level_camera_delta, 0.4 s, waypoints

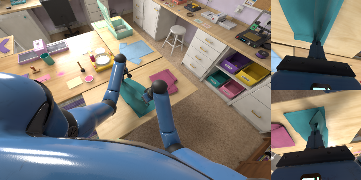R 73 645 322, -18 97 17, -83 -5 -56, 6. L -113 711 550, -8 100 6, -80 -3 -60, 4. Base. Head 18 58. Camera 825, 0 85 53, 100 0 0

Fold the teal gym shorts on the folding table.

R536532522485497508501 L522516511500495509497 B500500500
